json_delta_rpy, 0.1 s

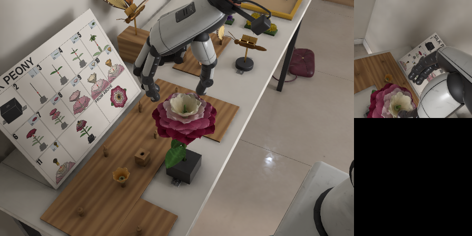R 477 14 1042, 0 0 -100, 78 63 0, 74, tips 21 19 177, 34 115 178, 9 115 178, -14 57 93, -30 55 84. Camera 161 460 1540, 40 -55 -73, -82 -58 0

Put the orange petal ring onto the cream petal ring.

{"arm": {"position": {"x": 8.0, "y": 9.8, "z": 0.8}, "rotation": {"roll": 0.0, "pitch": 0.2, "yaw": -4.3}, "grip": 0.49, "thumb": {"thumb_x": 0.0, "thumb_y": 4.7, "thumb_z": 0.0}, "index": {"index_x": -1.0, "index_y": -3.4, "index_z": 0.0}, "middle": {"middle_x": 0.0, "middle_y": -3.4, "middle_z": 0.0}, "ring": {"ring_x": 0.0, "ring_y": 1.0, "ring_z": -3.2}, "little": {"little_x": -0.9, "little_y": 1.0, "little_z": -3.5}}}
